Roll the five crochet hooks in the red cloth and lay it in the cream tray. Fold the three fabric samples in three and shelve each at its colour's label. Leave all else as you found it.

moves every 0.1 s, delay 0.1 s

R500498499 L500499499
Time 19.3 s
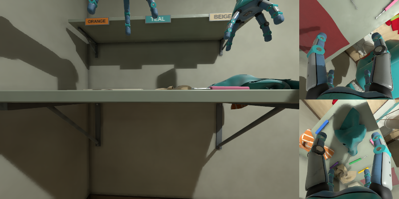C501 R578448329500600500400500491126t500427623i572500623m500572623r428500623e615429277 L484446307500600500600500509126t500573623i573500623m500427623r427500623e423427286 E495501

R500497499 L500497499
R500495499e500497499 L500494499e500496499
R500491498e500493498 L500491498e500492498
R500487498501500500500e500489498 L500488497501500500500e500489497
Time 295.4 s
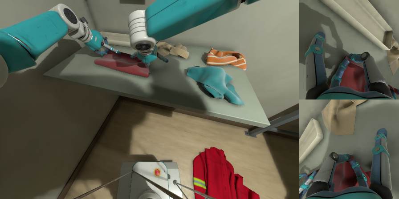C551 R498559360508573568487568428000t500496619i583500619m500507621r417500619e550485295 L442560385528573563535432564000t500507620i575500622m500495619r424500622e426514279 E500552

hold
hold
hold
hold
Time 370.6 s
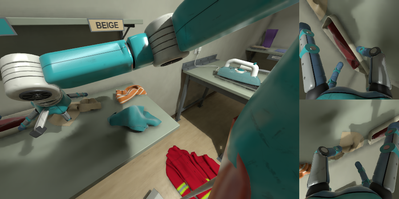C537 R419558315452578540434438542050t500468623i596500608m500531623r404500608e509506319 L361561286465575557562563454050t500532623i596500608m500469624r404500609e401518187 E455538

R538488504498488494500e532488529 L515487485507499492500
R539490507497488494500 L515487485507500492500
R539494510497488495500 L515487486508500491500
R540498512497488495500 L515488487508500490500
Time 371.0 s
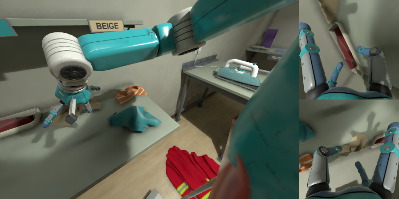C537 R436554317453583529422445531050t500468623i596500608m500531623r404500608e524503332 L368557280474572564570560461050t500532623i596500608m500469624r404500609e401521177 E455538

R538498513497488496500 L514486489507500491500
R538498514497489497500 L514487490507500491500
R537499514497489497500 L514489490507500490500
R537499514496489497500e538480513 L513489490507501490500
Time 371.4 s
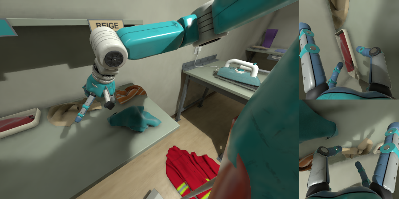C537 R453555323453587517415451519050t500468623i596500608m500531623r404500608e541498340 L374552275484568572578553468050t500532623i596500608m500469624r404500609e403523168 E455538

R537499515496489498500e538477511 L514488491507501490500
R536500516497489499500 L514488491507501490500
R537501516497489499500 L514488491507501489500
R536502516496488500500 L514488491507501489500
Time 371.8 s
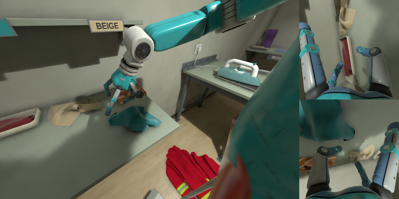C537 R468555329454589504411454506050t500468623i596500608m500531623r404500608e558489345 L380548271494562579585544472050t500532623i596500608m500469624r404500609e405524161 E455538

R535503518496487501500 L515488490508501488500
R534503520497486502500 L516488490508501487500
R531504520498486503500 L516489490508501486500
R527507519498486504500t500501500m500498500 L516489489507502486500
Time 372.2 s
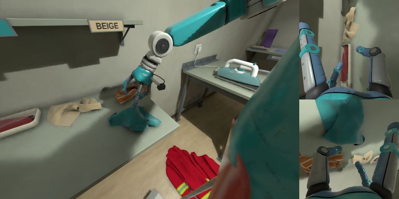C537 R483557337453588491413452491050t500468623i596500608m500531623r404500608e573480345 L387543268506552585592530475050t500532623i596500608m500469624r404500609e408526155 E455538

R524515517499486506500m500499500 L516490489507502486500
R522522515499486508500t500501500 L516490491507502486500
R520528513499487509500t500504499i499500501m500494498r501500501 L515491492507502486500
R517531511500488509500t500500501i499500500m500499500r501500500 L515492492506502487500
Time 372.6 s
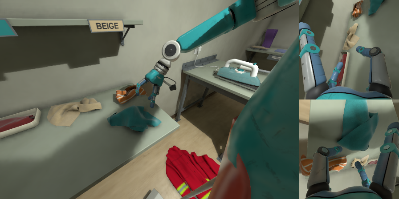C537 R493565345448583479421444476048t500469623i596500608m500530623r404500608e580481343 L394539264519540590596512475050t500532623i596500608m500469624r404500609e412528150 E455538

R513526508500490508500t500504499i499500501m500493498r501500501 L512493493504501489500
R509518505501493506500t500500501i501500499m500502501r499500499 L509495495503501492500
R505508502501496503500i501500499r499500499 L505497497
R502501500m500503501
